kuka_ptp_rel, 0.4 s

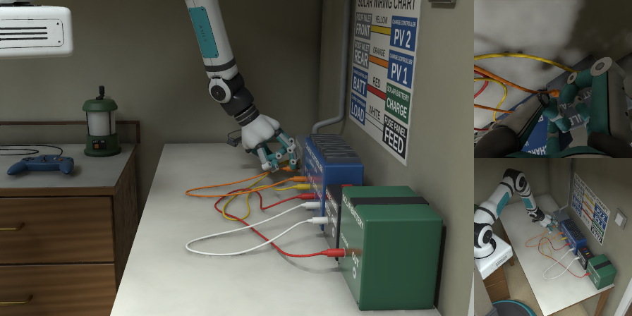R joints -15 72 88 76 -25 -36, 693 69 47, 50 -28 -82, 71 -40 58, 38, tips 0 28 100, 26 -8 108, 16 21 147, -16 21 146, -25 -8 109. Torso joints 880. Base. Camera -27 -1052 456, 45 85 -28, 89 -46 0

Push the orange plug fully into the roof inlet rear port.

PTP_REL {A1 -0.09, A2 -0.65, A3 3.05, A4 -9.05, A5 0.88, A6 6.01}
GRIP(38.5)
